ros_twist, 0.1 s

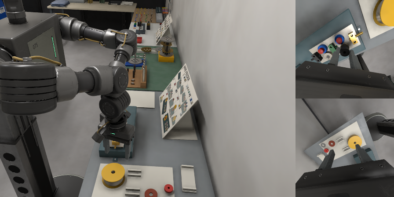R 485 -301 1113, 0 0 -100, -97 24 0, 66. L 406 -27 964, 0 0 -100, -63 -78 0, 29. Camera 613 -855 1705, -5 84 -54, 100 8 4

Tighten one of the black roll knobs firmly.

right_twist: {linear: {x: 0.000, y: 0.000, z: 0.000}, angular: {x: 0.00, y: 0.00, z: 0.00}}
right_gripper: {position: 0.066}
left_twist: {linear: {x: 0.000, y: 0.000, z: 0.000}, angular: {x: 0.00, y: 0.00, z: -1.28}}
left_gripper: {position: 0.025}
